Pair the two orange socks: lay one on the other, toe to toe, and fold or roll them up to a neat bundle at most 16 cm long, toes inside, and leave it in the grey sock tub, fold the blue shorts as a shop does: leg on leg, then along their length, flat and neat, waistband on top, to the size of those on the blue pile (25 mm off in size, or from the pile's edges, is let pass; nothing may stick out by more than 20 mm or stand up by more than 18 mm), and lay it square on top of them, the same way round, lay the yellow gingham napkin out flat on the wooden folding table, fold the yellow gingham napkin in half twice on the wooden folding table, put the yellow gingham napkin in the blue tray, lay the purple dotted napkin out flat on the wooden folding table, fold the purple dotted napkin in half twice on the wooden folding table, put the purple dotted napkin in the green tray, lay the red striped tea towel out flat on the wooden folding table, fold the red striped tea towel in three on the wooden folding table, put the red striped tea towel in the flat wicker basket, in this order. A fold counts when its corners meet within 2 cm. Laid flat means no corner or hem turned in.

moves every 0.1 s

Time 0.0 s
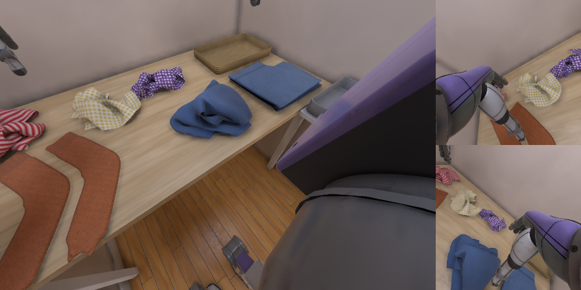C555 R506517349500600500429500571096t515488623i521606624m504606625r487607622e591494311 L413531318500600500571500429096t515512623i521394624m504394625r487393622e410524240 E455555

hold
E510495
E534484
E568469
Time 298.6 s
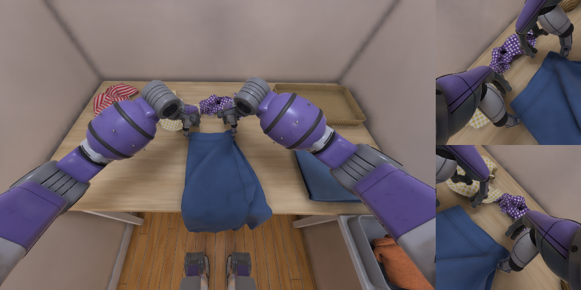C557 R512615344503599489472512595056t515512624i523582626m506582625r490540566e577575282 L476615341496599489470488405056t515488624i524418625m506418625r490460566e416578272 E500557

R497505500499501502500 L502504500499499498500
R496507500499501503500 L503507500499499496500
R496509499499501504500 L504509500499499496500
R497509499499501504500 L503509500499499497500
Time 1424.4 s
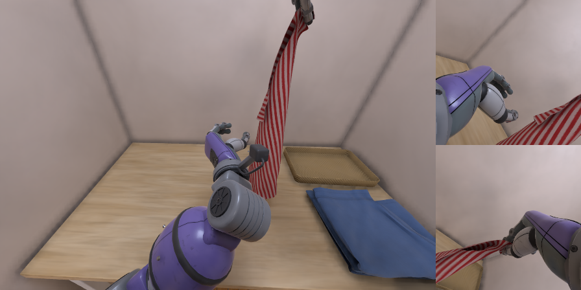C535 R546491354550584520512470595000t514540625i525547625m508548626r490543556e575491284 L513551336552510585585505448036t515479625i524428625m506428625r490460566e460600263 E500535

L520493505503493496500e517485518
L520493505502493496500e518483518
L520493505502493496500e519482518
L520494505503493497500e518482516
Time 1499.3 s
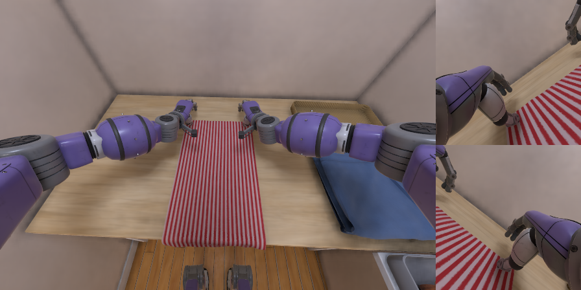C554 R528620376491587549484450585051t515513625i524580625m506579625r490540566e588557288 L472620377508587549486550414051t515486624i524421626m507420626r490460566e414562284 E500554

R501506510t499496500 L499504511
R501506510 L500504510
R501506508 L500504508t499503501
R501505506 L500504506
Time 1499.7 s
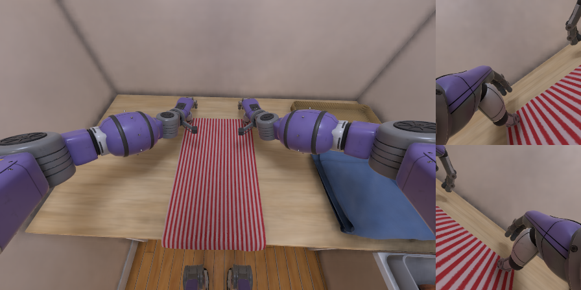C554 R528620379491587549484450585050t515514625i524580625m506579625r490540566e586557289 L472620381508587549486550414051t515486624i524421626m507420626r490460566e416562286 E500554

hold
hold
Rt500496500 Lt499503500
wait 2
R501505504t500496500 L500505504
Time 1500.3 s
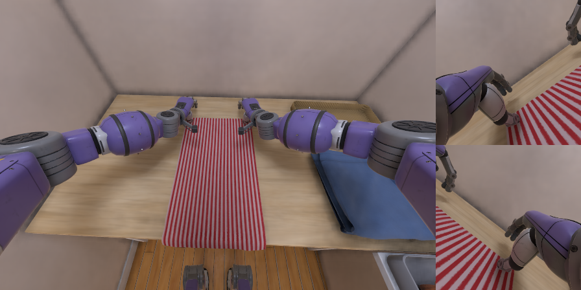C554 R528620380491587549484450585050t515514624i524580625m506579625r490540566e586557289 L472620381508587549486550414051t515486625i524421626m507420626r490460566e416562286 E500554

R501505507 L500505508
R501505509 L500505510
R501505509 L499505510t500503500
R501505509t499496500 L499505510
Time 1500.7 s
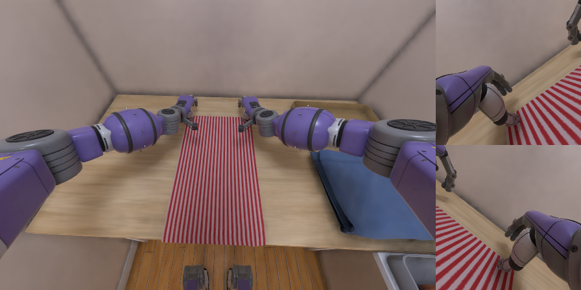C554 R528620383491587549484450585050t515514624i524580625m506579625r490540566e584557290 L472620385508587549486550414050t515486624i524421626m507420626r490460566e419562287 E500554

R501505509e493500504 L500505510
R501504508 L500504509
R501502507 L499502507
R500498505 L499499505
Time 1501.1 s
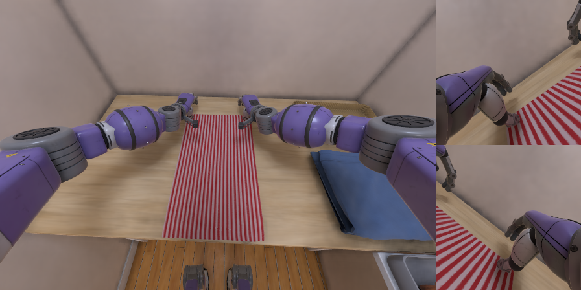C554 R528620385491587549484450585051t515513624i524580625m506579625r490540566e582556291 L472620387508587549486550414051t515487624i524421626m507420626r490460566e421562288 E500554

R500495502 L500495503t499502500
R500491500 L500491501e497492502
R500490500t500502500 L500489500t500499500
R500494500t500503500 Lt500498500
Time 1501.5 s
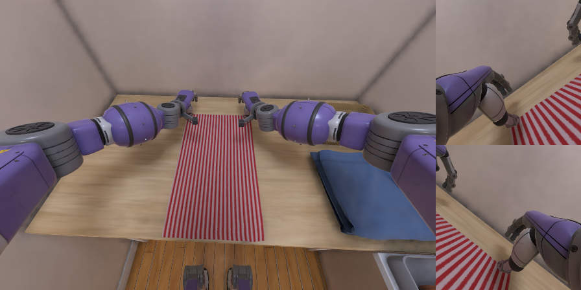C554 R528616385491587549484450585053t515511624i524580625m506579625r490540566e583554292 L472616388508587549486550415052t515488625i524421626m507420626r490460566e420559289 E500554

Rt500503500
Rt500502500 L500500500t500498500
hold
R500499499 L500499499
R500496494 L499496494
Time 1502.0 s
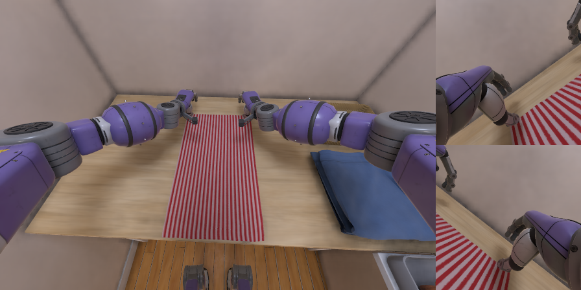C554 R528616385491587549484450585051t515514624i524580625m506579625r490540566e583554291 L472616387508587549486550415050t515486625i524421626m507420626r490460566e420559289 E500554

R499492488 L499492488
R498487480 L498487481
R498484475 L497483475
R499484472e519489492 L496483472
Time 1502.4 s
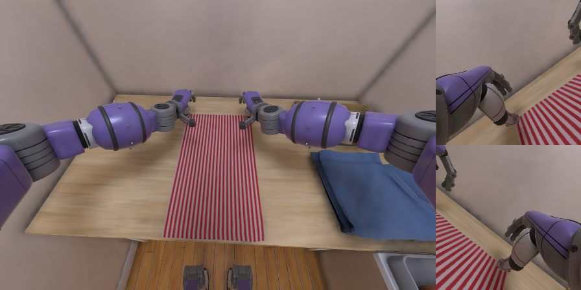C554 R528610376491586549484450585050t515514624i524580625m506579625r490540566e590551289 L471610378508586550486550415050t515486625i524421626m507420626r490460566e412557285 E500554

R499486471e518490491 L497487471500501500500e478491488
R498490469501499500500e517495489 L497491469501502500500e478494486
R497495468502498500500e515500488 L497495468502503500500e480498484
R497499467502498501500e514503487 L497499468502503499500
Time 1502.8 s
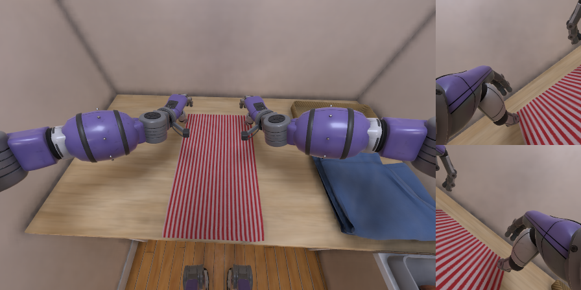C554 R527606363490585551483448584050t515514624i524580625m506579625r490540566e597549284 L469606365510585551483552416050t515486625i524421626m507420626r490460566e403554279 E500554

R497499467502498501500 L497500468502503499500
R497501466502498500500 L498501467502503499500
R497501468502498500500 L498501468502503500500
R497501473502498501500 L498500473502503500500
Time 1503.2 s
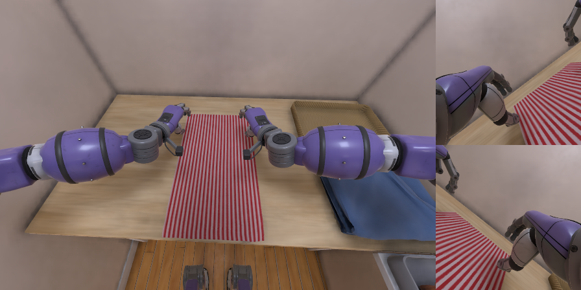C554 R526606348488583554481445581050t515514624i524580625m506579625r490540566e602552278 L468606351513583554480555419050t515486625i524421626m507420626r490460566e396556271 E500554

R498500481e505501494 L498500481
R499500491 L500501491
R500500497 L500501498500501500500
R501501500500500500500
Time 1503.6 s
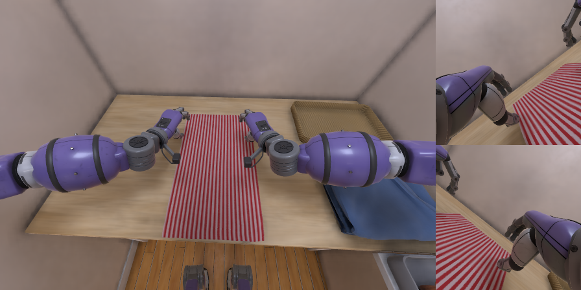C554 R526606345487583554481444581050t515514624i524580625m506579625r490540566e604552277 L468606348514583554479556420050t515486625i524421626m507420626r490460566e393556267 E500554

hold
hold
B499500500
B494500500
B485500500
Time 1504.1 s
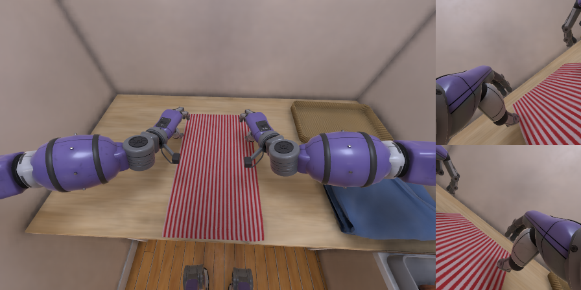C554 R526606345487583554481444581050t515514624i524580625m506579625r490540566e604552276 L468606347514583554479556420050t515486625i524421626m507420626r490460566e393556267 E500554

B473500500
B462500500
B453500500
B446500500
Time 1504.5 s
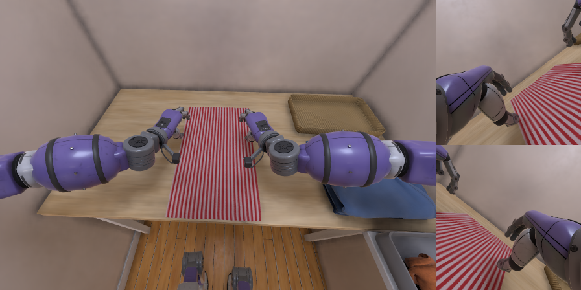C554 R526606345487583554481444581050t515514624i524580625m506579625r490540566e604552276 L468606348514583554479556420050t515486625i524421626m507420626r490460566e393556267 E500554

B440500500
B435500500
B432500501
B432501501
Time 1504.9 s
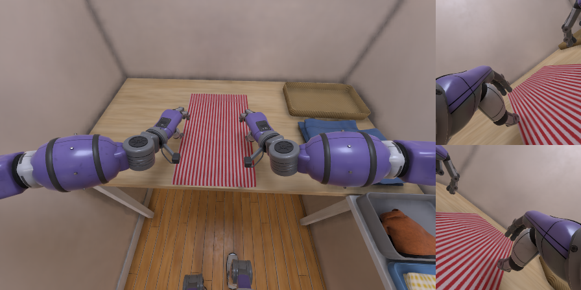C554 R526606345487583554481444581050t515514624i524580625m506579625r490540566e604552277 L468606348514583554479556420050t515486625i524421626m507420626r490460566e393556267 E500554

B434501500
B439500500
B444500500
B450500500
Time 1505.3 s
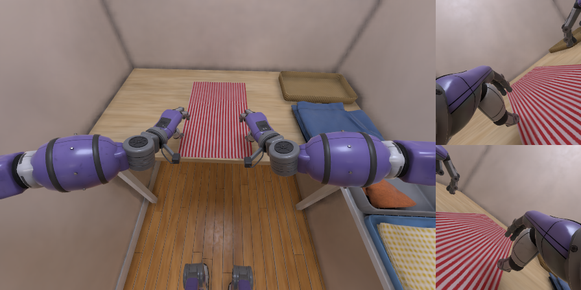C554 R526606345487583554481444581050t515514624i524580625m506579625r490540566e604552277 L468606348514583554479556420050t515486625i524421626m507420626r490460566e393556268 E500554

B458500500
B467500500
B478500500
R500501502 B490500500
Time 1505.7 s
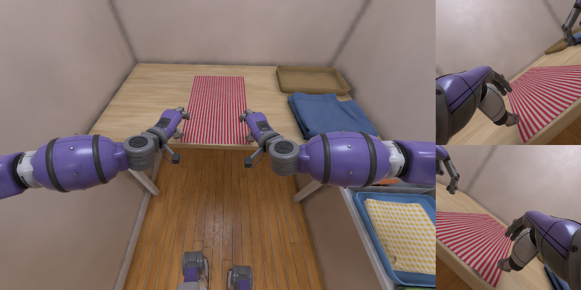C554 R526606345487583554481444581050t515514624i524580625m506579625r490540566e604552278 L468606348514583554479556420050t515486625i524421626m507420626r490460566e393556268 E500554

hold
hold
hold
hold
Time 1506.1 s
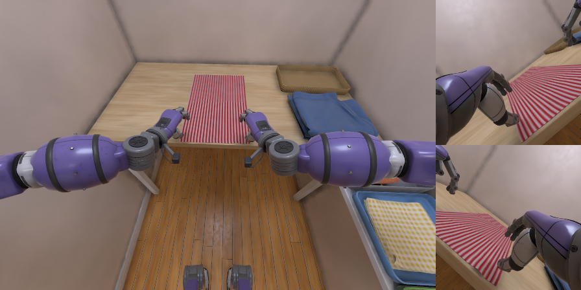C554 R526606345487583554481444581050t515514624i524580625m506579625r490540566e604552276 L468606348514583554479556420050t515486625i524421626m507420626r490460566e393556267 E500554

hold
hold
hold
R499506507 L500506507
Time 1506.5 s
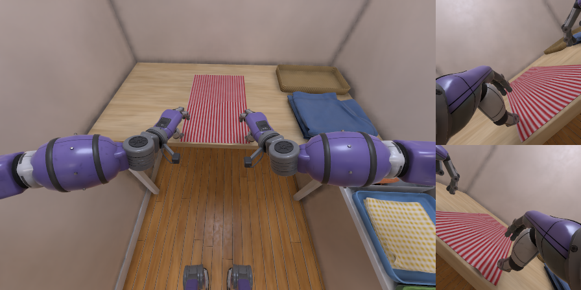C554 R526606345487583554481444581050t515514624i524580625m506579625r490540566e604552277 L468606348514583554479556420050t515486625i524421626m507420626r490460566e393556267 E500554

R498512514501500500500 L501512514
R498515518501501500500 L501515517501501500500
R498514517 L500514517
R498514517501501500500 L500514516501501499500
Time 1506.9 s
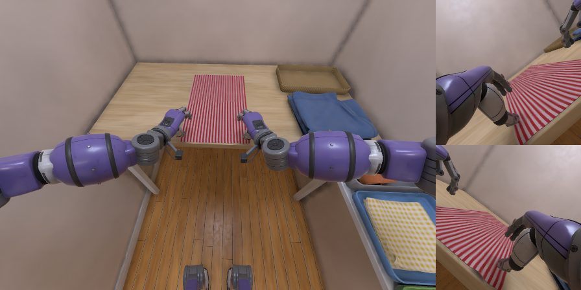C554 R525612352487583555482444580050t515514624i524580625m506579625r490540566e600555279 L468612355514582555478557420050t515486625i524421626m507420626r490460566e397559270 E500554

R498513516 L500513516
R498513513e490505506 L500512512
R499511509e493503505 L500510508
R500509505e495504502 L500509504
